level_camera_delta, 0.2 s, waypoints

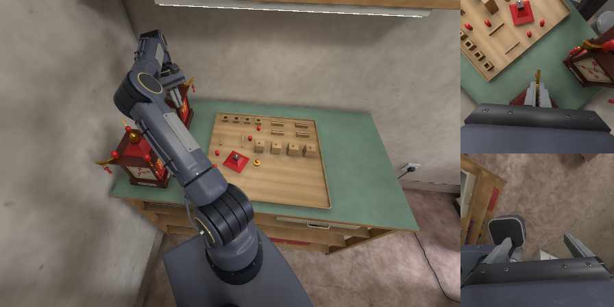R 545 375 -307, 0 100 0, 47 0 -88, 110. L -211 536 623, 21 94 -28, -78 0 -62, 5. Base. Head 62 55. Camera 723, 0 82 57, 100 0 0

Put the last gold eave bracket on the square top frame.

R500500500500500500500 L500501500500500500517 B500500500
